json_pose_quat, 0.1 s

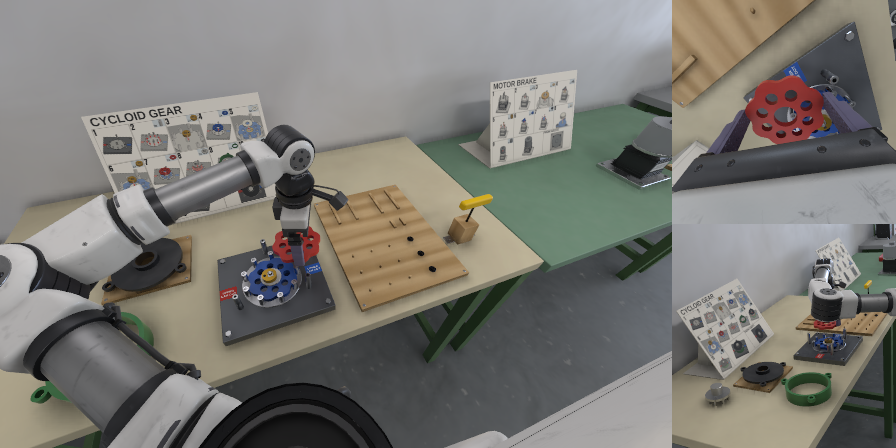R 641 -89 81, 0 0 -100, -94 34 0, 102. Base. Camera 246 -27 534, 66 -24 -72, -34 -94 0
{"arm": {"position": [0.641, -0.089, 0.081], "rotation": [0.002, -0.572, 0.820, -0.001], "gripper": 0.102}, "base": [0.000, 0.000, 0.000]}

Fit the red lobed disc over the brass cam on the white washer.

{"arm": {"position": [0.619, -0.041, 0.080], "rotation": [0.001, -0.572, 0.820, 0.001], "gripper": 0.092}}
